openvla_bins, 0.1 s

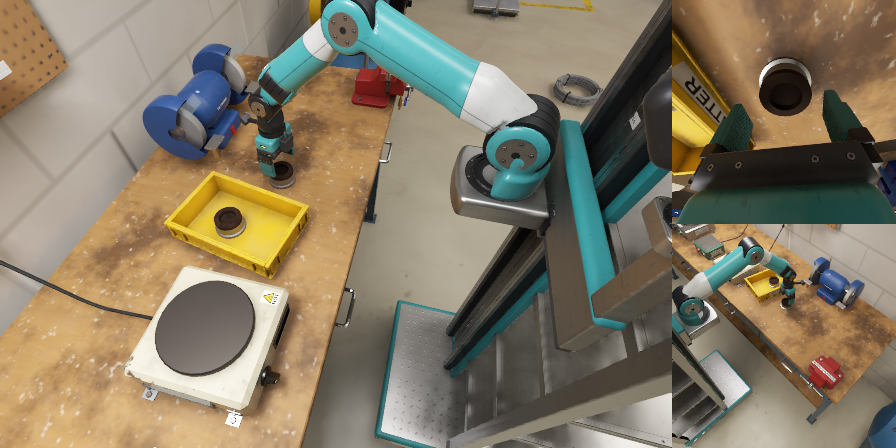R -161 -178 991, 1 60 80, 44 -72 53, 88. Camera 1644, -1 -60 -80

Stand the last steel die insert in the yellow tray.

128 130 131 128 128 128 238
